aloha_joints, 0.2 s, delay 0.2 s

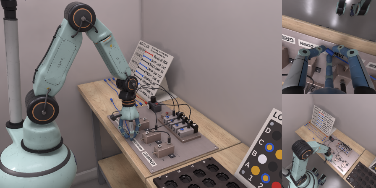R joints 12 16 132 -19 28 -59, 306 -115 17, -8 -17 -98, 42 89 -19, 22, tips 0 -19 147, 15 10 147, -16 10 147. Torso joints 255. Camera -279 -1015 755, 53 73 -44, 81 -59 -2
[0.204, 0.279, 2.298, -0.339, 0.481, -1.027, 0.15, 0.000, -0.019, 0.147, 0.015, 0.010, 0.147, -0.016, 0.010, 0.147, 0.255]

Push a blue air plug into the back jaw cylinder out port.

[0.204, 0.281, 2.297, -0.341, 0.479, -1.026, 0.12, 0.000, -0.019, 0.146, 0.012, 0.009, 0.149, -0.013, 0.009, 0.149, 0.255]
